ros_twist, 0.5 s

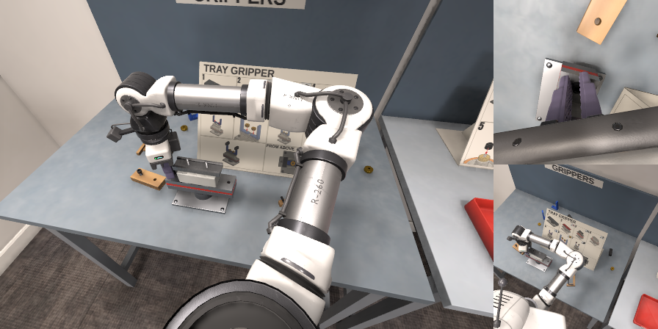R 646 171 82, 0 0 -100, 97 24 0, 12. Base. Camera 249 -6 528, 68 -5 -74, -7 -100 0

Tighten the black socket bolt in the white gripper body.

twist: {linear: {x: 0.008, y: -0.001, z: 0.000}, angular: {x: 0.00, y: -0.01, z: -1.30}}
gripper: {position: 0.000}
cmd_vel: {linear: {x: 0.000, y: 0.000}, angular: {z: 0.000}}
